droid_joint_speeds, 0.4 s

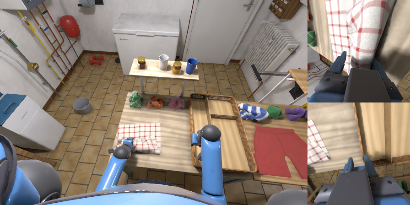R joints -2 -12 125 0 -105 3, 376 -205 172, 14 0 -99, -1 -100 0, 34. L joints -9 -25 104 -6 -50 -79, 377 186 34, 50 0 -87, -87 0 -50, 74. Torso joints 802. Base. Head 6 54. Camera 102 7 918, 58 6 -81, 10 -99 0

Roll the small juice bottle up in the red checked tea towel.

[0.00, 0.00, 0.00, 0.00, 0.00, 0.00, 0.63, 0.01, -0.01, -0.01, 0.01, 0.02, -0.01, 0.28, 0.000, 0.000, 0.000, 0.000, 0.00, 0.00]
